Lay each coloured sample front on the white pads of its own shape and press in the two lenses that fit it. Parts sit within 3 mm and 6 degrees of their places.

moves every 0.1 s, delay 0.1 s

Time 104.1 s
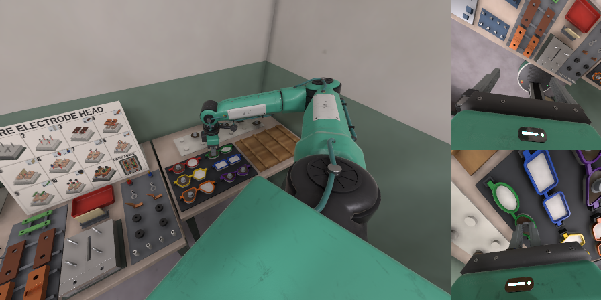C546 R492639381500600500511500401014e583564368 L384576251501600500566500575110e361561170 E451545

hold
hold
R501496499
R500488499
R498479502500499500504
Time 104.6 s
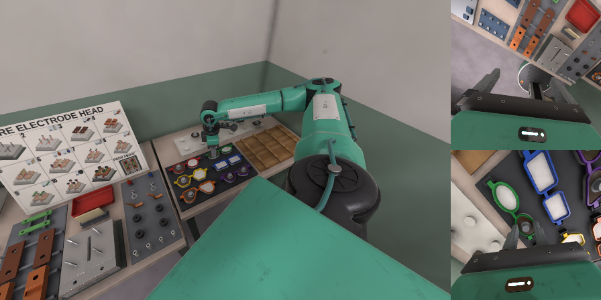C546 R493638380500600500511500401032e583564368 L384575251501600500566500575110e362560169 E451545

R489476515500495500500
R479478530500490500500
R472486539500487500500e467498512
R469494541500487500500e460498513
R469498542500487500500
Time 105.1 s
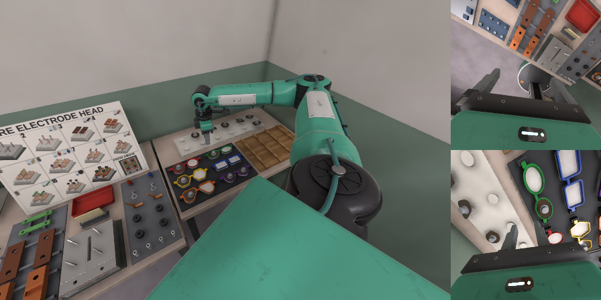C546 R483629394500600500525500403036e576562371 L384576251501600500566500575110e362560169 E451545

R470499542501487500500
R472501539501487500500
R475504534501488500500
R482507524501492500500
R491509513
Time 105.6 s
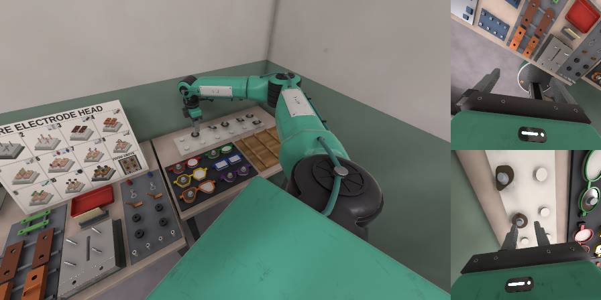C546 R469629414500600499546499411036e555562376 L385575251501600500566500575110e362560169 E451545

R497507504
R500502500
hold
hold
R500507499500500501496
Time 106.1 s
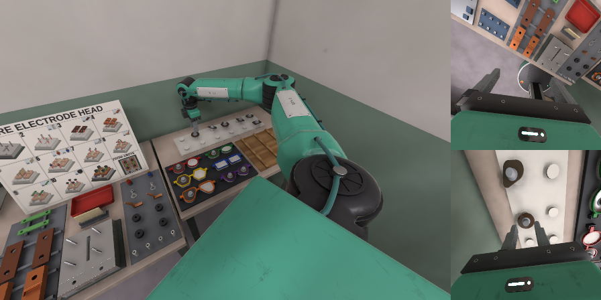C546 R467632416500600500548500412036e551564376 L385575251501600500566500575110e362560170 E451545

R500514498
R500515498500500500500
R500511498
R500507499
R500504499500500500468
